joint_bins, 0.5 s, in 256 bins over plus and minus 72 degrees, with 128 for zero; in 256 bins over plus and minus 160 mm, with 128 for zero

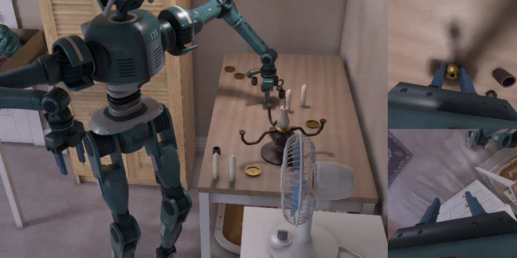R joints 79 95 -73 130 -87 89 -161, 316 -376 1082, 9 2 -100, -29 96 -1, 60. L joints 87 115 -131 89 92 -46 17, 115 634 837, 0 0 -100, -70 71 0, 32. Torso joints 485. Base. Camera 1464 -779 1940, -68 50 -54, 61 79 -3

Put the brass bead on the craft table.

128 128 128 128 128 128 128 140 129 127 126 127 129 129 128 68 128 128 128 128
